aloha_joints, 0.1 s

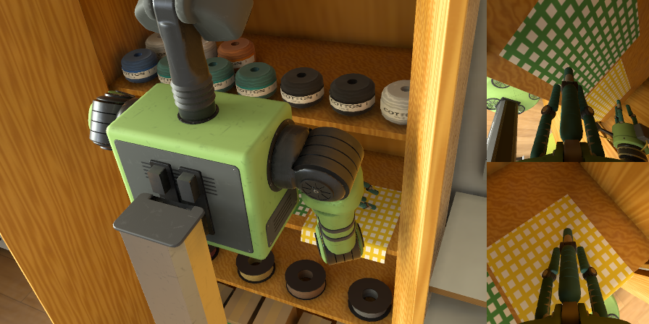R joints 15 -1 -32 70 -37 -68 46, 543 -151 49, 58 -41 -70, -19 -91 37, 35. L joints 58 44 -101 93 -136 37 -34, 493 162 65, 37 -24 -90, 88 -21 42, 30. Torso joints 945. Camera -535 -449 1073, 67 43 -61, 45 -88 -13
[1.008, 0.775, -1.761, 1.621, -2.381, 0.644, -0.597, 0.30, 0.267, -0.019, -0.556, 1.221, -0.648, -1.193, 0.796, 0.35, 0.945]

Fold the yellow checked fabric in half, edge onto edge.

[0.956, 0.717, -1.717, 1.577, -2.464, 0.559, -0.572, 0.30, 0.379, -0.020, -0.545, 1.041, -0.707, -1.119, 0.866, 0.26, 0.945]
